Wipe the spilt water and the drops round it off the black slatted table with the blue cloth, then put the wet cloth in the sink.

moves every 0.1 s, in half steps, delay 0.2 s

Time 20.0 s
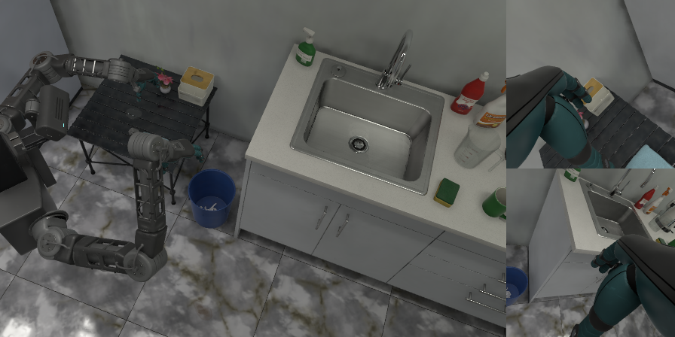C560 R473823434500600500582500557096t515488623i521606624m504606625r487607622e452844363 L431890554500600500439500420086t515504625i521403625m504402625r488402622e335872564

L494608502500486500500
L497608502500488500500
L500608500500488500500
L499610498500488500500
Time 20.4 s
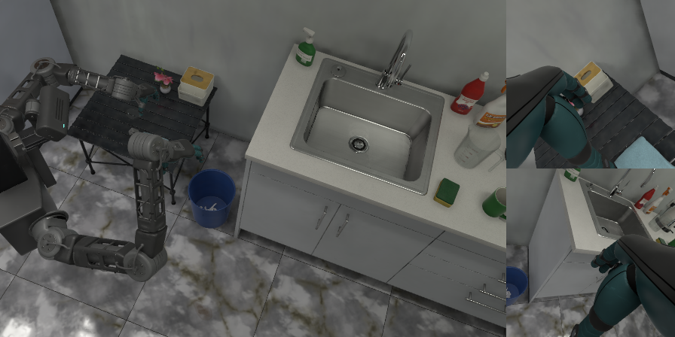C560 R473823434500600500582500557096t515488623i521606624m504606625r487607622e452844363 L429913554500600500448500415086t515504625i521403625m504402625r488402622e332881565

L496610498500486500500
L496606501500486500500
L497604500500488500500
L496602501500488500500
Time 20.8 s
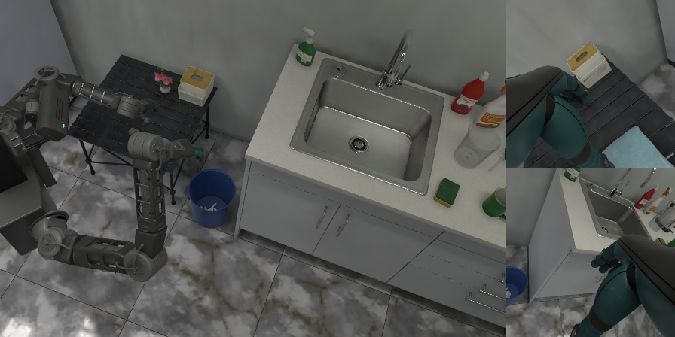C560 R473823434500600500582500557096t515488623i521606624m504606625r487607622e452844363 L429937554500600500456500410086t515504625i521403625m504402625r488402622e332892564

L494602502500488500500
L491602501502488499500e501536484
L491602501502490499500e501534484
L491600501500492500500e503536483
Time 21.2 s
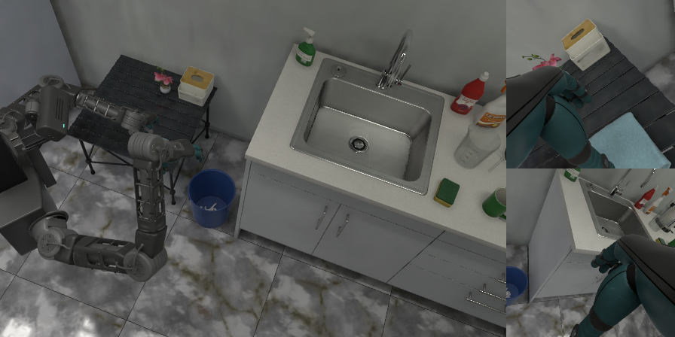C560 R473823434500600500582500557096t515488623i521606624m504606625r487607622e452844363 L428959555499600500464499407086t515504625i521403625m504402625r488402622e332901560

L493596500500494500500e504536482
L495578503500494500500
L498558504
L500530503
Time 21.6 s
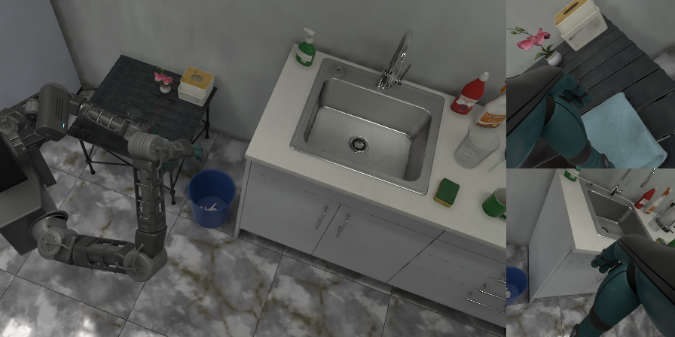C560 R473823434500600500582500557096t515488623i521606624m504606625r487607622e452844363 L426980555499600500470500405086t515504625i521403625m504402625r488402622e333909557

hold
hold
L500502500
L500512503
